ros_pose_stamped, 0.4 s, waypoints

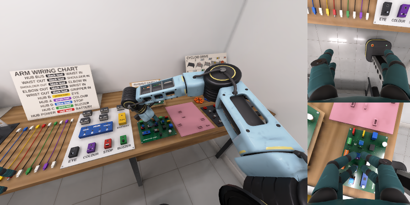R 481 -160 871, 9 -47 -88, -98 -18 0, 7, tips 19 -12 131, 19 11 131, -19 12 131, -19 -12 131. L 333 360 990, 0 0 -100, 0 -100 0, 112, tips 19 66 131, 19 -66 131, -19 -66 131, -19 66 131. Base. Camera 133 -28 1303, 72 -27 -63, -35 -94 0
right_pose: {position: {x: 0.4812, y: -0.1604, z: 0.8707}, orientation: {x: 0.743, y: -0.622, z: 0.190, w: 0.158}}
right_gripper: {position: 0.0069}
right_thumb: {thumb_x: 0.0185, thumb_y: -0.0117, thumb_z: 0.1313}
right_index: {index_x: 0.0186, index_y: 0.0114, index_z: 0.1313}
right_middle: {middle_x: -0.0186, middle_y: 0.0121, middle_z: 0.1311}
right_ring: {ring_x: -0.0186, ring_y: -0.0123, ring_z: 0.1312}
left_pose: {position: {x: 0.3331, y: 0.3602, z: 0.9903}, orientation: {x: 1.000, y: 0.000, z: -0.001, w: 0.001}}
left_gripper: {position: 0.1117}
left_thumb: {thumb_x: 0.0186, thumb_y: 0.0661, thumb_z: 0.1310}
left_index: {index_x: 0.0186, index_y: -0.0661, index_z: 0.1310}
left_middle: {middle_x: -0.0186, middle_y: -0.0661, middle_z: 0.1310}
left_ring: {ring_x: -0.0186, ring_y: 0.0661, ring_z: 0.1310}
base: {forward: 0.0000, left: 0.0000, turn_left: 0.000}

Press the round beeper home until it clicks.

right_pose: {position: {x: 0.4499, y: -0.1763, z: 0.8647}, orientation: {x: 0.958, y: -0.250, z: 0.133, w: 0.036}}
right_gripper: {position: 0.0000}
right_thumb: {thumb_x: 0.0185, thumb_y: -0.0036, thumb_z: 0.1313}
right_index: {index_x: 0.0186, index_y: 0.0036, index_z: 0.1313}
right_middle: {middle_x: -0.0186, middle_y: 0.0042, middle_z: 0.1311}
right_ring: {ring_x: -0.0186, ring_y: -0.0044, ring_z: 0.1312}
left_pose: {position: {x: 0.3331, y: 0.3603, z: 0.9904}, orientation: {x: 1.000, y: 0.000, z: 0.000, w: 0.000}}
base: {forward: 0.0000, left: -0.0003, turn_left: 0.001}
